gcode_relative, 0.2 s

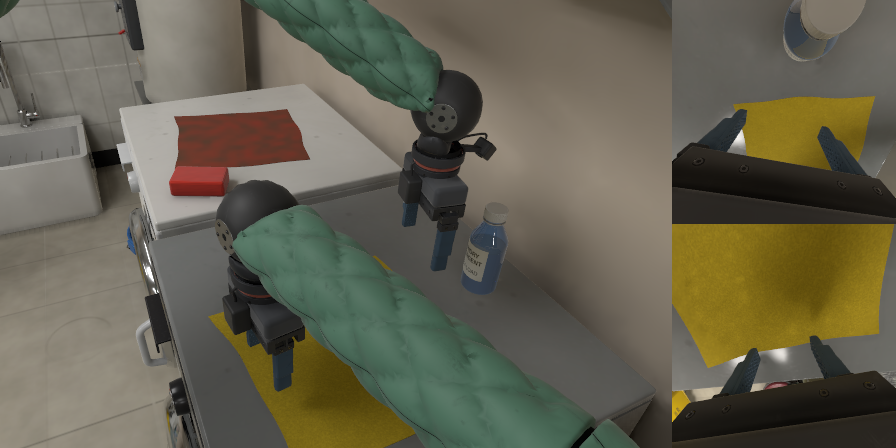R 527 222 50, 0 0 -100, 11 -99 0, 70. L 796 290 110, -1 0 -100, -17 -98 0, 100. Camera 409 -194 560, 37 73 -58, 90 -43 3

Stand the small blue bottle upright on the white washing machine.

T1 G91 G1 X-0.3 Y0.1 Z-5.2
T2 G91 G1 X8.0 Y-2.2 Z-0.9
